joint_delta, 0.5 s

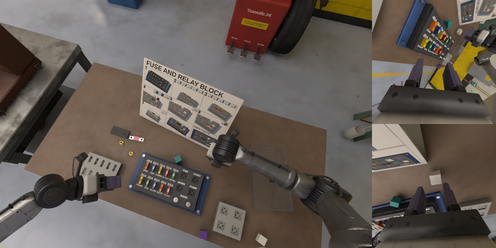R joints 10 34 -48 119 30 -98 92, 319 -165 925, 0 0 -100, -60 -80 0, 39. L joints 14 71 -54 126 90 -41 30, 293 228 1019, 0 -70 -71, 0 -71 70, 45. Torso joints 537. Base. Head -11 69. Camera 215 -11 1660, 36 -7 -93, -20 -98 0

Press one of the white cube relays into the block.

R491508504483498524492500 L500500500500499500501500 E500500
